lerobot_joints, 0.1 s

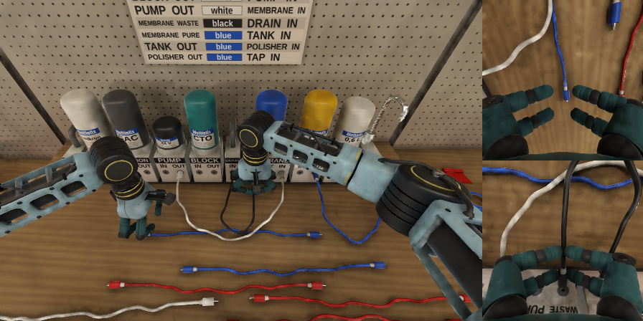R joints 73 14 -80 72 72 -90 -35, 529 -34 51, 2 0 -100, -3 100 0, 1, tips 19 -8 109, 19 10 109, -19 13 108, -19 -13 108. L joints 58 59 -67 116 74 -93 46, 422 229 63, 0 0 -100, -99 13 0, 22, tips 19 19 109, 19 -19 109, -19 -19 109, -19 19 109. Torso joints 707. Base. Head 0 45. Camera 136 1 569, 71 0 -71, 0 -100 0
{"right_j1.pos": 73.3, "right_j2.pos": 13.6, "right_j3.pos": -80.4, "right_j4.pos": 71.7, "right_j5.pos": 71.8, "right_j6.pos": -89.6, "right_j7.pos": -35.0, "right_grip.pos": 1, "right_thumb_x.pos": 18.6, "right_thumb_y.pos": -7.6, "right_thumb_z.pos": 109.0, "right_index_x.pos": 18.6, "right_index_y.pos": 9.9, "right_index_z.pos": 109.0, "right_middle_x.pos": -18.6, "right_middle_y.pos": 13.4, "right_middle_z.pos": 108.4, "right_ring_x.pos": -18.6, "right_ring_y.pos": -12.5, "right_ring_z.pos": 108.5, "left_j1.pos": 58.2, "left_j2.pos": 58.8, "left_j3.pos": -66.8, "left_j4.pos": 115.9, "left_j5.pos": 73.6, "left_j6.pos": -92.6, "left_j7.pos": 46.2, "left_grip.pos": 20, "left_thumb_x.pos": 18.6, "left_thumb_y.pos": 19.3, "left_thumb_z.pos": 109.1, "left_index_x.pos": 18.6, "left_index_y.pos": -19.0, "left_index_z.pos": 109.0, "left_middle_x.pos": -18.6, "left_middle_y.pos": -19.3, "left_middle_z.pos": 109.2, "left_ring_x.pos": -18.6, "left_ring_y.pos": 18.9, "left_ring_z.pos": 109.1, "t1.pos": 706.6, "forward.pos": 0.0, "left.pos": 0.0, "turn_left.pos": 0.0, "pan.pos": 0.0, "tilt.pos": 45.0}

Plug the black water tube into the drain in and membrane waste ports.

{"right_j1.pos": 73.0, "right_j2.pos": 12.0, "right_j3.pos": -80.7, "right_j4.pos": 68.7, "right_j5.pos": 71.3, "right_j6.pos": -88.4, "right_j7.pos": -36.1, "right_grip.pos": 0, "right_thumb_x.pos": 18.6, "right_thumb_y.pos": -5.1, "right_thumb_z.pos": 107.4, "right_index_x.pos": 18.6, "right_index_y.pos": 5.6, "right_index_z.pos": 106.3, "right_middle_x.pos": -18.6, "right_middle_y.pos": 10.0, "right_middle_z.pos": 106.8, "right_ring_x.pos": -18.6, "right_ring_y.pos": -8.9, "right_ring_z.pos": 106.4, "left_j1.pos": 55.2, "left_j2.pos": 60.6, "left_j3.pos": -67.4, "left_j4.pos": 115.9, "left_j5.pos": 71.6, "left_j6.pos": -89.4, "left_j7.pos": 51.2, "left_grip.pos": 20, "left_thumb_x.pos": 18.6, "left_thumb_y.pos": 19.8, "left_thumb_z.pos": 109.0, "left_index_x.pos": 18.6, "left_index_y.pos": -19.0, "left_index_z.pos": 109.1, "left_middle_x.pos": -18.6, "left_middle_y.pos": -19.2, "left_middle_z.pos": 109.3, "left_ring_x.pos": -18.6, "left_ring_y.pos": 18.8, "left_ring_z.pos": 109.2, "t1.pos": 706.6, "forward.pos": 0.0, "left.pos": 0.0, "turn_left.pos": 0.0, "pan.pos": 0.0, "tilt.pos": 44.8}
